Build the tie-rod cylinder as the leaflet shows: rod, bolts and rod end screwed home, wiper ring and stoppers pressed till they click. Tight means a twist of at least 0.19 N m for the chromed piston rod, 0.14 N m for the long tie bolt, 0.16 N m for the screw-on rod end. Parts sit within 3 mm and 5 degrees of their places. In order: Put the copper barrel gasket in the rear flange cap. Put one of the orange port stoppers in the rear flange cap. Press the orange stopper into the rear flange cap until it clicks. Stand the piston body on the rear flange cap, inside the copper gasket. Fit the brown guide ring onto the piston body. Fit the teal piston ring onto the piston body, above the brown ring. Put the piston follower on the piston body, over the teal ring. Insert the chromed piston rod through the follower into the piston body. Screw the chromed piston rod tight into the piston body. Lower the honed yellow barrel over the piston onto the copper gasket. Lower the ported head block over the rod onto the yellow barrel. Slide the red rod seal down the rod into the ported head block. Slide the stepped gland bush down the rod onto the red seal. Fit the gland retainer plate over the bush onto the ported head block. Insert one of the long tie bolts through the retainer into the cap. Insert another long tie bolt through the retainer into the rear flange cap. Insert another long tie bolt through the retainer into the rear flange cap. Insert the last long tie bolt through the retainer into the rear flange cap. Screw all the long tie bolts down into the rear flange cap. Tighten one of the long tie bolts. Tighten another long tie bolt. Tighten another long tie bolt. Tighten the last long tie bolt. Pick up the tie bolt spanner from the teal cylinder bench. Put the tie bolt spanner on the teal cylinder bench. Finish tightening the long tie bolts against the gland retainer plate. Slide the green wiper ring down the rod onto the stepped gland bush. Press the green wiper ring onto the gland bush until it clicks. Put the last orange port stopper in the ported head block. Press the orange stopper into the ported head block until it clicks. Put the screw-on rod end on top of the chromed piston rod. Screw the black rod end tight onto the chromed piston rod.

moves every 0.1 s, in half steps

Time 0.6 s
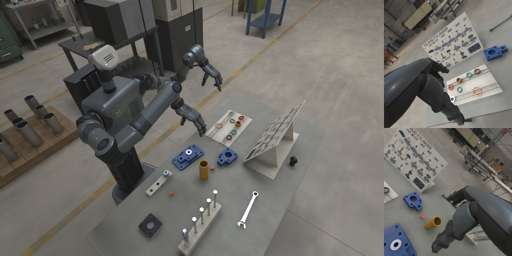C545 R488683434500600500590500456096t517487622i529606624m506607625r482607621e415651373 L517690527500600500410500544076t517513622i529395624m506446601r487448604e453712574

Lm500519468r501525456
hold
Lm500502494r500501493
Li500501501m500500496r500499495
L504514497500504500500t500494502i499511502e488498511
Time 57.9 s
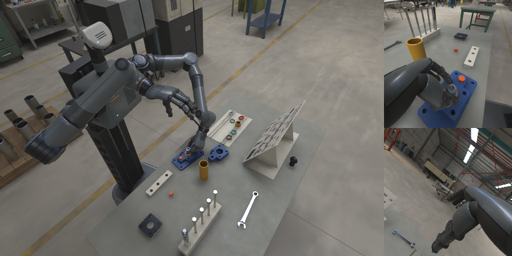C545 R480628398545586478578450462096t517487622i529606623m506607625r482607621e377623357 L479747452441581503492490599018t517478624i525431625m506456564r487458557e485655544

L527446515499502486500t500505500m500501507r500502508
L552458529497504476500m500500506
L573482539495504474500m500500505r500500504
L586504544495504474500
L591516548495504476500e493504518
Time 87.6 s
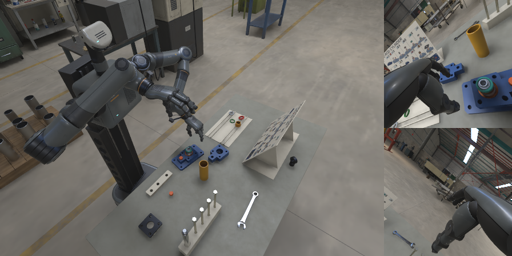C545 R479628398545586478578450462096t517487622i529606623m506607625r482607621e377623357 L491737469505600497413506549039t517490623i527412625m506456575r487460566e475656565

L568512576t500494500i499507500e466452554
L566512577t500493500i500502500
L566512577t500499500i500501500
L566512579t500503500
L566512579t500499500i499507500m500500499r500500499
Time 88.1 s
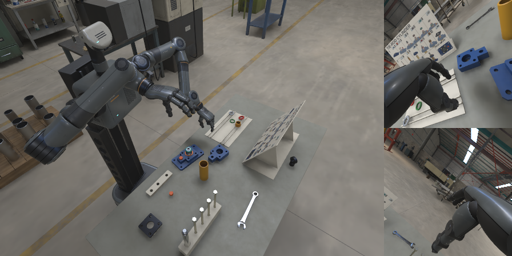C545 R479628398545586478578450462096t517487622i529606623m506607625r482607621e377623357 L509741491505600497413506549033t517486624i527418625m506456575r487460566e466646577

L566512577t500501500i500502500m500500501r500500501
L566512577502500500500t500498500i500502500m500500501
L566512577t500501500i500501500m500500501r500500501
L566512577i500501500
L566512577500498502500
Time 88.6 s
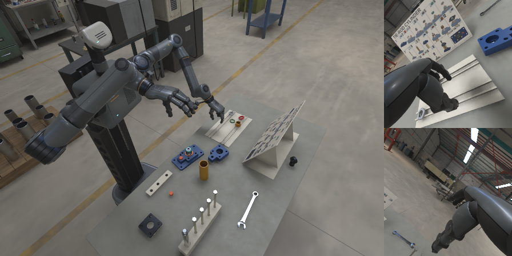C545 R479628398545586478578450462096t517487622i529606623m506607625r482607621e377623357 L527744512504600498413505549030t517486624i526421625m506456575r487460567e460642581

L566512577
L566512577
L566512577
L565510575
L565510575
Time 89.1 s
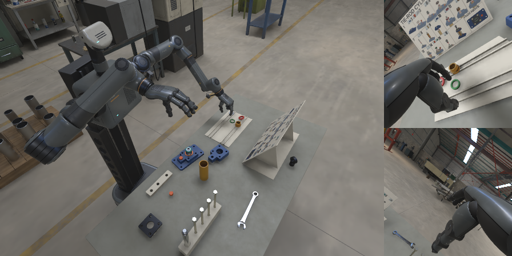C545 R479628398545586478578450462096t517487622i529606623m506607625r482607621e377623357 L545747533503600497413504549031t517486624i526421625m506456575r487460567e461644581

L563512571
L552508559
L537506544
L519502523
hold
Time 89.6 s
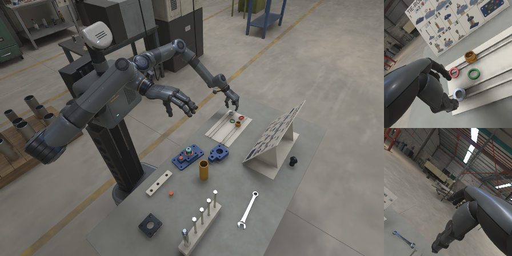C545 R480628398545586478578450462096t517487622i529606623m506607625r482607621e377623357 L555749545504600497413504549031t517486624i526421625m506456575r487460567e465649577

L500498500
hold
L500502500
L500512500
L500524500
L498528500
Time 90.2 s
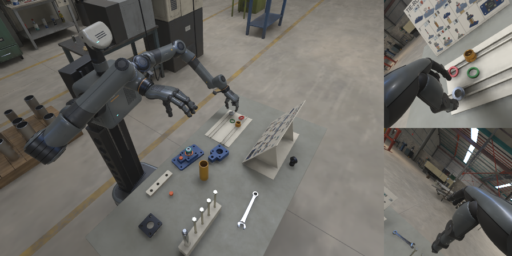C545 R479628398545586478578450462096t517487622i529606623m506607625r482607621e377623357 L555752545504600497413504549031t517486624i526421625m506456575r487460567e465651577

L498526502
L500524500
L500522500
L500516502
L500510500
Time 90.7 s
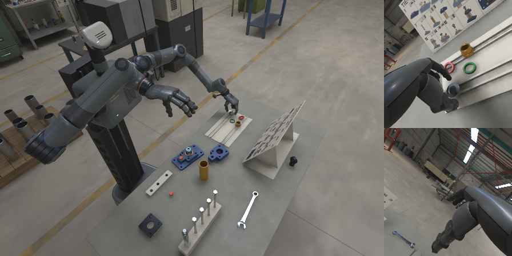C545 R479628398545586478578450462096t517487622i529606623m506607625r482607621e377623357 L555758545504600497413504549031t517486624i526421625m506456575r487460567e465656576

hold
hold
hold
L500500500t500495500i500505500
L500502500
L500504500i500505500
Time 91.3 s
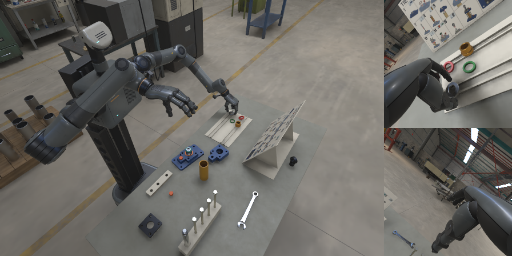C545 R479628398545586478578450462096t517487622i529606623m506607625r482607621e377623357 L555759546504600498413505549026t517483624i526425625m506456575r487460567e465657576

L500504500t500496500i500506500
Lt500496500i500506500
L500502500t500496500i500503500
Lt500499500i500503500
Lt500494499i499507498m500500498r500500498
L500502500t501489498i499512497m500500497r500500497
Lt501487497i499514496
